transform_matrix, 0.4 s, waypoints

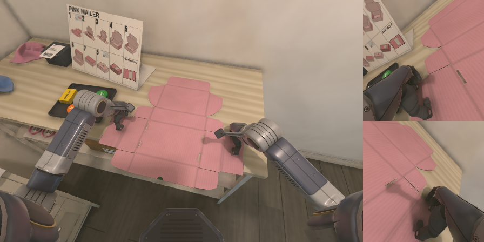R 405 -198 3, -13 1 -99, 99 -6 -13, 34, tips 15 13 109, 15 81 110, 6 44 74, -10 40 66, -21 39 60. L 508 247 3, -13 1 -99, -99 6 13, 34, tips 16 -13 109, 15 -81 110, 6 -44 74, -10 -40 66, -21 -39 60. Base. Head 0 55. Camera 104 0 595, 57 0 -82, 0 -100 0
right matrix: 0.057 0.990 -0.126 0.405 0.998 -0.056 0.008 -0.198 0.001 -0.126 -0.992 0.003; gripper: 0.034; thumb: 0.015 0.013 0.109; index: 0.015 0.081 0.110; middle: 0.006 0.044 0.074; ring: -0.010 0.040 0.066; little: -0.021 0.039 0.060
left matrix: -0.057 -0.990 -0.129 0.508 -0.998 0.056 0.007 0.247 0.001 0.129 -0.992 0.003; gripper: 0.034; thumb: 0.016 -0.013 0.109; index: 0.015 -0.081 0.110; middle: 0.006 -0.044 0.074; ring: -0.010 -0.040 0.066; little: -0.021 -0.039 0.060
base: 0.000 0.000 0.000
head: 0.003 0.966

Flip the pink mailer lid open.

right matrix: 0.052 0.989 -0.136 0.408 0.999 -0.051 0.007 -0.198 -0.001 -0.136 -0.991 0.028; index: 0.015 0.080 0.110; ring: -0.010 0.041 0.066
left matrix: -0.066 -0.989 -0.132 0.505 -0.998 0.066 0.007 0.243 0.002 0.132 -0.991 0.026; thumb: 0.015 -0.013 0.109; index: 0.015 -0.080 0.110; ring: -0.010 -0.041 0.066; little: -0.021 -0.040 0.059
head: 0.014 0.963
